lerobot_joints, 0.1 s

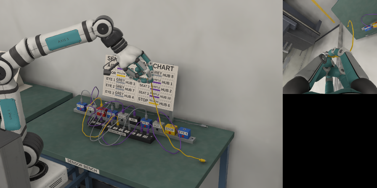R joints 57 -12 87 -2 69 -48, 328 -418 545, 30 -50 -81, 93 -4 37, 24, tips 0 23 110, 8 -4 143, -16 -18 82, -10 8 145, -23 -8 148. Torso joints 638. Base. Camera -739 -1058 1034, 78 48 -40, 52 -85 -3
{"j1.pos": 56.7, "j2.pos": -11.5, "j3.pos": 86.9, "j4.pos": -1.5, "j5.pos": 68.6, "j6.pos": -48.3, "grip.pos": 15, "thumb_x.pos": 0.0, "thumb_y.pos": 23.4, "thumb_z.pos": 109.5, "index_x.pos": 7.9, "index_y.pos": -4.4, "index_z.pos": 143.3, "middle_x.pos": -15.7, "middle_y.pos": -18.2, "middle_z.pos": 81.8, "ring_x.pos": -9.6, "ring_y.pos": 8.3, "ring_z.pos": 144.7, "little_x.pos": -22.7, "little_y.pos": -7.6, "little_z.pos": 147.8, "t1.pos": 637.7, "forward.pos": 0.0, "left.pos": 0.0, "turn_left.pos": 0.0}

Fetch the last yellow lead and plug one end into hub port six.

{"j1.pos": 56.7, "j2.pos": -11.2, "j3.pos": 85.9, "j4.pos": -1.5, "j5.pos": 69.3, "j6.pos": -48.4, "grip.pos": 6, "thumb_x.pos": 0.0, "thumb_y.pos": 27.8, "thumb_z.pos": 100.2, "index_x.pos": -3.3, "index_y.pos": 2.3, "index_z.pos": 134.7, "middle_x.pos": -12.6, "middle_y.pos": -16.7, "middle_z.pos": 93.2, "ring_x.pos": -1.3, "ring_y.pos": 1.8, "ring_z.pos": 139.0, "little_x.pos": -22.6, "little_y.pos": -7.7, "little_z.pos": 147.9, "t1.pos": 613.3, "forward.pos": 0.1, "left.pos": 0.0, "turn_left.pos": 0.0}
